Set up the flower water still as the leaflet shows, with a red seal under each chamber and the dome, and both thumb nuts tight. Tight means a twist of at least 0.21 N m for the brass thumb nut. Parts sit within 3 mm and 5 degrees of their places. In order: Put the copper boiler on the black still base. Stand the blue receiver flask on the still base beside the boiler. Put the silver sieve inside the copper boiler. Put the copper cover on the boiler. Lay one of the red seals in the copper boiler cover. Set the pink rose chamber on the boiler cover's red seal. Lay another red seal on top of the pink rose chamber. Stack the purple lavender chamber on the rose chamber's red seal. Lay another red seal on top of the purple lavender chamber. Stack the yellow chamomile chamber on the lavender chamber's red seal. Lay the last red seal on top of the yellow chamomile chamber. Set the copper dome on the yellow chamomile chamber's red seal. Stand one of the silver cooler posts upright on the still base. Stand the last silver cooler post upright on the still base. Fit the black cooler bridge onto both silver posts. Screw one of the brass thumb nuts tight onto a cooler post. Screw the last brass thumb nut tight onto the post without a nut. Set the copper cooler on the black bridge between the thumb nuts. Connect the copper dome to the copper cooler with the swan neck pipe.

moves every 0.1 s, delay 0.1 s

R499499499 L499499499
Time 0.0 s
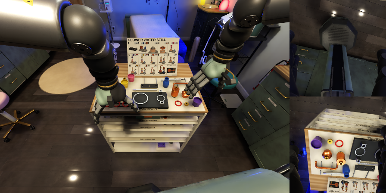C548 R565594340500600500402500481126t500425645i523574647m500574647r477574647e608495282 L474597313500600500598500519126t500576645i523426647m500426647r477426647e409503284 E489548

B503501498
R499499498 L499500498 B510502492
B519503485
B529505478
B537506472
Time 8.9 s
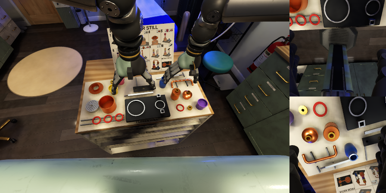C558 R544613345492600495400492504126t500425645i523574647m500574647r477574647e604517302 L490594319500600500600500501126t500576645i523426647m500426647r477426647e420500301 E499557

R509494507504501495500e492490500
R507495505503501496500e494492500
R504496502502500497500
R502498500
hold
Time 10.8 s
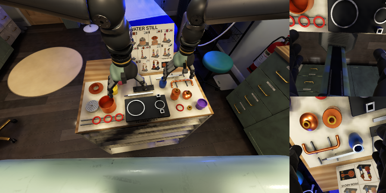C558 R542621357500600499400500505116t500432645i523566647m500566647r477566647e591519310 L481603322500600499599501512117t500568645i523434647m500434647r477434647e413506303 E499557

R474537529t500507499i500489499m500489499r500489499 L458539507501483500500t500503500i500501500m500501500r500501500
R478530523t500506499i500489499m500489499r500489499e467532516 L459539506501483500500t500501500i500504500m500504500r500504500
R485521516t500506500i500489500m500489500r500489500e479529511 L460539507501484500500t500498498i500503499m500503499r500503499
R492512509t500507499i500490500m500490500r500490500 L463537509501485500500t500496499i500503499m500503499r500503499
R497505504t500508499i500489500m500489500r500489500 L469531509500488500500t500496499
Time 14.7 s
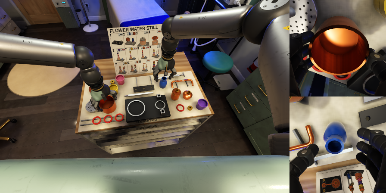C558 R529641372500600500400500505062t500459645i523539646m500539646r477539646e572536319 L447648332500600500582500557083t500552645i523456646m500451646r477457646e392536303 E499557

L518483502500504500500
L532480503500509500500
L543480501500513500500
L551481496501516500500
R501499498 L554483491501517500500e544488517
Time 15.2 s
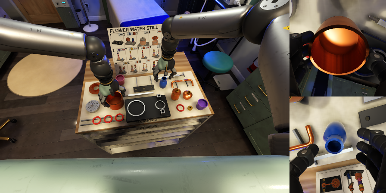C558 R529641372500600500400500505062t500459645i523539646m500539646r477539646e572536319 L465639332500600500591500540083t500552645i523456646m500451646r477457647e404530309 E499557

L551487488500515500500
L545492487500512500500
L534500488500508500500
L524505492500504500500
L512509496500502499500
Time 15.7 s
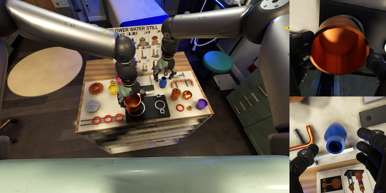C558 R529641372500600500400500505062t500459645i523539646m500539646r477539646e571535320 L486637327499600500598501522083t500552645i523456646m500451646r477458647e423529315 E499557

L503510498
L498507499
hold
hold
hold
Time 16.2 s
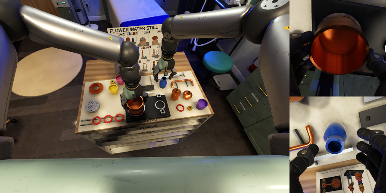C558 R529641372500600500400500505062t500459645i523539646m500539646r477539646e572535319 L487640327500600500598500521083t500552645i523456646m500451646r477458647e424531316 E499557

hold
hold
hold
L499498499
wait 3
L501500498
L502502498
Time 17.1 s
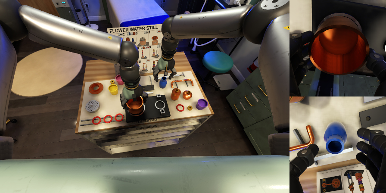C558 R529641372500600500400500505062t500459645i523539646m500539646r477539646e572535319 L487640327500600500598500521083t500552645i523456646m500451646r477458647e423531316 E499557

L502503498
L501503498
L500503498
L500503499
L500503499
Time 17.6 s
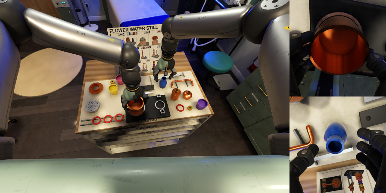C558 R529641372500600500400500505062t500459645i523539646m500539646r477539646e572535319 L487643327500600500598500521083t500552645i523456646m500451646r477458647e424533316 E499557

L500503498
L500502498
hold
hold
R501507499 L500501499t500485500i500508500m500510500r500507500
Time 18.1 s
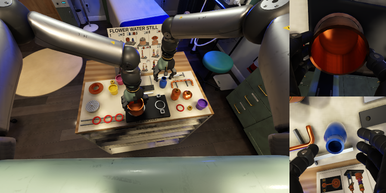C558 R529641372500600500400500505062t500459645i523539646m500539646r477539646e572535319 L488644327500600500598500521083t500552645i523456646m500451646r477458647e425534317 E499557

R502514500t500502500i500498500m500498500r500498500 L500501499500500500500t500499500i500500501m500500501r500500501
R502519500t500505500i500495500m500495500r500495500 Lt500501500i500499500m500499500r500499500
R501519500t500509500i500491500m500491500r500491500 L500499499
R501517498t500511500i500489500m500489500r500489500 L499492499t500501500i500499500m500499500r500499500
R501511498501501500500t500502500i500499500m500499500r500499500 L499484499i500499500r500499500
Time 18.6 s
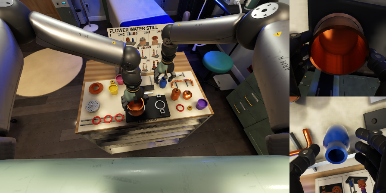C558 R529649373500600500400500505054t500462645i523535646m500535646r477535646e571541320 L488644327500600500598500521087t500554645i523454647m500449647r477456647e425534317 E499557

R500505498t500506499i500497500m500497500r500497500 L497480499500499500500t500504500i500495500m500496500r500495500
Rt500510497i500496499m500495499r500496499 L492481499500497500500t500507500i500490500m500493500r500489500
Rt500517495i500492498m500491498r500492498 L477487499500493500500t500508500i500488500m500490500r500486500e479490492
Rt500515496 L461492499500489500500t500505500m500493500
Rt500514497i500494499m500488498r500493499 L447498499500486500500t500502500m500497500
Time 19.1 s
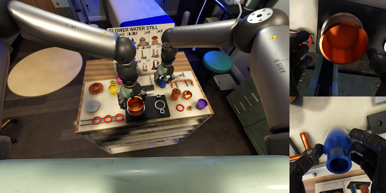C558 R529652373500600500400500506043t500470644i523527646m500531647r477527646e571543321 L483636327500600500597500526099t500559645i523446647m500443647r477446647e419528314 E499557

Rm500484497 L439503499500484500500m500501500
Ri500496500m500483497r500494500 L437506501500483500500
R500498499t500513497i500496500m500483497r500495499 L437506503500482500500e455506473
R501493499 L440507503500482501500
R502486498500499500500 L442508503500482501500
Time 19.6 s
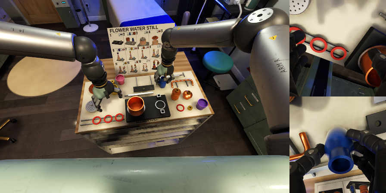C558 R530652373500600500400500506042t500472644i523522645m500532647r477523646e571543321 L451638328501600500584500554102t500561645i523441647m500441647r477441647e392530301 E499557

R501478493500497500500 L448507503500484501500
R500472485500495500500 L457504503500487500500
R499470471500490500500e516474493 L470501501500491501500e483512484
R497472457500485500500e519472490 L482500500500494501500
R494479449500482500500e518477490 L493500500
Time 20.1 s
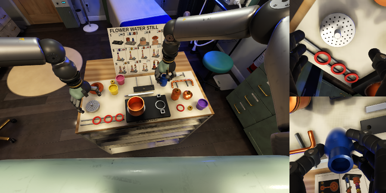C558 R529640366500600501400500496042t500472644i523522646m500531647r477522645e577533318 L426641330500600500567500574103t500561645i523441647m500441647r477441647e375536287 E499557

R491486447499481500500e511485493
R489494448499481500500e507489495
R490502452499482500500
R493511461499486500500
R495517474500491500500
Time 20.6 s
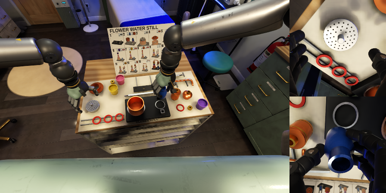C558 R524635339500600501407501463042t500472644i523522646m500531647r477522645e584525314 L423641330500600499565500576103t500561645i523441647m500441647r477441647e374537287 E499557

R498518486500495500500
R500514494 L501499499
R501507499
hold
hold
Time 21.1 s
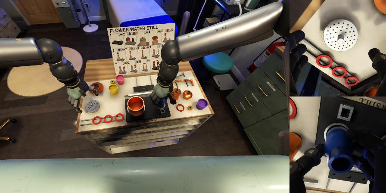C558 R523643332500600501411501455042t500472644i523522646m500531647r477522645e583529316 L423641330500600499565501576103t500561645i523441647m500441647r477441647e374537286 E499557

hold
hold
R501499499
L502499499
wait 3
R502500499499500501500
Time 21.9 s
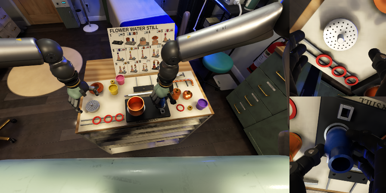C558 R523643332500600501411501455042t500472644i523522646m500531647r477522645e583529316 L424641330500600499565500576103t500561645i523441647m500441647r477441647e374536287 E499557

R503502500498500503500
R504503501498500504500
R503503500
R502504499
R500504499
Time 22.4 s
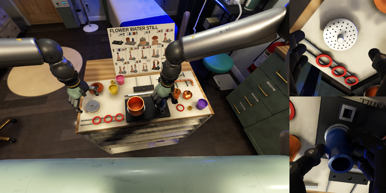C558 R523644332496600498411496455042t500472644i523522646m500531647r477522645e586531315 L423641330500600499565501576103t500561645i523441647m500441647r477441647e374537287 E499557

R500504499
R500504499
R501503499
R501501499
hold
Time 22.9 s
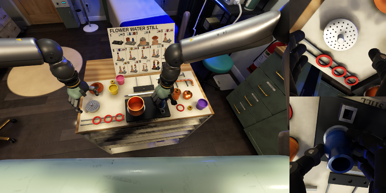C558 R523647333496600498411496455042t500472644i523522646m500531647r477522645e586533316 L424641330500600499565500576103t500561645i523441647m500441647r477441647e374537287 E499557

hold
Li500497500m500499500r500498500
Lt500504501i500487498m500496500r500490498
Lt500508501i500471492m500490500r500474493
Ri500497498 Lt500513500i500466488m500487500r500465487
Lt500509501i500470485m500489500r500471487
Lt500505500i500482488r500482490
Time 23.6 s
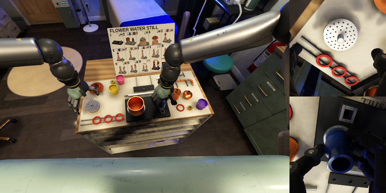C558 R523647333496600498411496455042t500472644i523521645m500531647r477522645e586533316 L424641330500600499565500576119t500568646i523416641m500432647r477418642e374537287 E499557

Lt500504499
Lr500494496
hold
Rt500507499i500498500m500492499r500498500 L501498499t500497500m500504500r500498498
Rt500499500i500500501m500499500r500499500 L501498499501500500500t500493500m500507500
Ri500501500m500501500r500501500 L501498499t500490500m500510500
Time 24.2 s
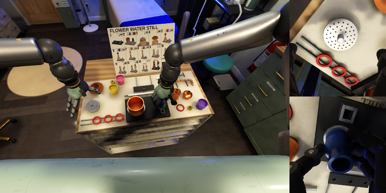C558 R523647333496600498411496455042t500472644i523521645m500532647r477522645e586533316 L424641330500600499565501576126t500575645i523401633m500427647r477399631e374536287 E499557

Lt500489500m500510500
R500496500t500499500i500501500m500501500r500502500 Lt500491499m500510499
R500490500i500502500m500501500r500502500 Lt500492499m500510499
R501482499t500495500i500506500m500505500r500506500e500488497 Lt500494500m500510500
R501475498t500491500i500513501m500507500r500512501e501483495 Lt500494500m500510500
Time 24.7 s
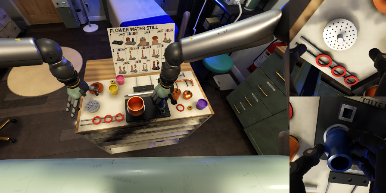C558 R523645333496600498411496455046t500469645i523523645m500534647r477524646e586532316 L424641330500600500565500576101t500561645i523401633m500443647r477401632e374536286 E499557

R502473498i500513501r500512501e504484494 Lt500493500m500511500
R504477499500501500500m500503499e505487494 Lt500492500m500512500
R513484501499503500500m500500499 Lt500492500m500512500
R527490502500506500500m500498499r500502500 Lt500491500m500512500
R541497501500509499500t500497500i500504500m500501500r500504500 Lt500492500m500512500
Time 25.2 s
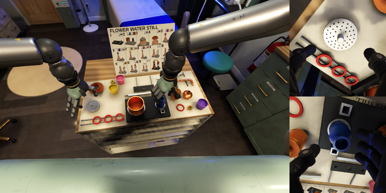C558 R527632333496600498410496458060t500461645i523537646m500539647r477537647e593523311 L424641330500600500565500576073t500551645i523401633m500460647r477401632e374536286 E499557

R551503501500511499500t500494500i500506500m500504500r500506500 Lt500491500m500512500
R557507500500512499500t500495500 Lt500491500m500512500
R558510500500513499500e543518477 Lt500491500m500505500
R560512499500515498500e541519475 L501499499t500490500m500505500
R559513499501516498500e538522473 Lt500489500m500503500
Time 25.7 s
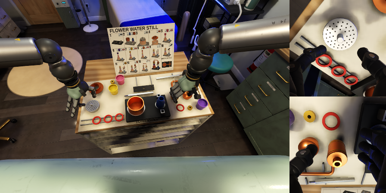C558 R552635334497600499403497476068t500456645i523542646m500542646r477542647e611528301 L424641330500600500565500576048t500541645i523401633m500475647r477401632e374536286 E499557

R554512498501515498500e535521472 Lt500488500
R547509495500513499500e526515475 Lm500501500
R536505495500510499500e517507481 Lt500496499i500497497m500508498r500498498
R524501497501507499500 Lt500498500i500496497m500501500r500497497
R513499498500504499500 Lt500496500
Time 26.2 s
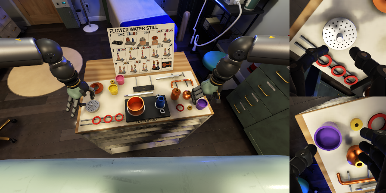C558 R579641333499600500400499502069t500456645i523542646m500543646r477543647e627537287 L424641330500600500565500576032t500528645i523401633m500478646r477401632e373536287 E499557

Lt500495499i500497497m500504499r500497497
Lt500489497i500502501m500513495r500500499
Lt500498500i500499499m500498500r500497498
Lr500498498
Lm500491503r500497498
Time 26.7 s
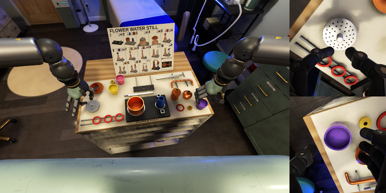C558 R583641333500600500400500505069t500456645i523542646m500543646r477543647e629537285 L424641330500600500565500576019t500521644i523399630m500485644r477403634e374536286 E499557

Lr500496496
R499499499 L499499498r500496496
Lr500496496
hold
hold
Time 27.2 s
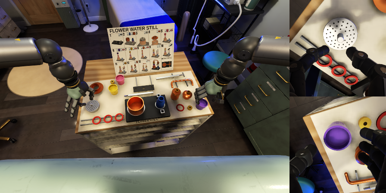C558 R583641333500600500400500505069t500456645i523542646m500543646r477543647e629537285 L423641330500600500565500576027t500523645i523397629m500478647r477399630e374536286 E499557

L500507501
L501515503t500498500m500502500
L500519502t500495500m500505500
L500520501
L500517499t500495500m500505500e500515503
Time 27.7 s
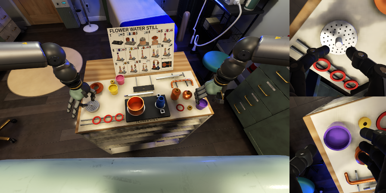C558 R582641333500600500400500505069t500456645i523542646m500543646r477543647e629537285 L424646331500600500565500576024t500522645i523397629m500480647r477398629e375539288 E499557

L500512499t500495500m500505500e500516502
Lt500495500m500505500
L499501499t500495500m500505500
Lt500501500m500505500
Lt500497499m500505498
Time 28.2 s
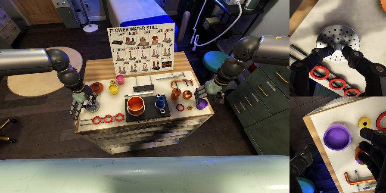C558 R582640333500600500400500505069t500456645i523542646m500543646r477543647e629537285 L424652331500600500565500576012t500516645i523397629m500486647r477398629e375544289 E499557

Lt500491496i500505504m500513494r500503503
L500499499t500484493i500506505m500521489r500505505
Lt500483493i500506505m500522489r500506505
L500498499i500506505m500522489r500506505
L500492499i500506505r500506505
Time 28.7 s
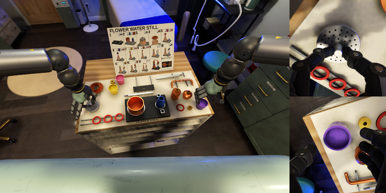C558 R583640333500600500400500505069t500456645i523542646m500543646r477543647e629537285 L424652331500600500565500576008t500514644i523403634m500489646r477403634e375544289 E499557

L502485499500501500500i500507505r500507505
L514478500500505500500i500507504
L528473501500509500500i500506504r500505504
L543470501500513500500i500507504r500506503e527478524
L554471499500516500500i500507504r500505503e535477529
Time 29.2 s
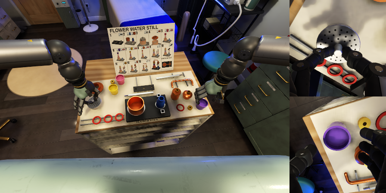C558 R583640333500600500400500505069t500456645i523542646m500543646r477543647e629537285 L435640332500600500574500567008t500514644i523413641m500489646r477411640e380537294 E499557

L559473496500517500500e539480529
L559475493499518500500i500504502r500505502e540483527
L559475491500518500500e544484525
L559478490500517500500i500503501e546485523
L558485490500516500500r500504502e548491522
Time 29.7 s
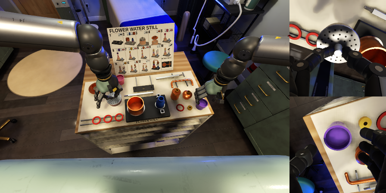C558 R582641333500600500400500505069t500456645i523543646m500543646r477543647e629537285 L464628329499600500591500542008t500514644i523419644m500489646r477419643e397529305 E499557

L555492492500514499500e547493518
L543500494499511499500i500502501e539500514
L530504498500509500500e529503510
L515508499500505499500
L503511500500502499500t500490496m500516493r500501500
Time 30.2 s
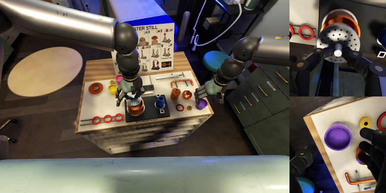C558 R582641333500600500400500505069t500456645i523543646m500543646r477543647e628537285 L487627327499600500598501521008t500514644i523423645m500489646r477422645e420527314 E499557

L498507500t500494498m500510496
hold
hold
hold
L500500499
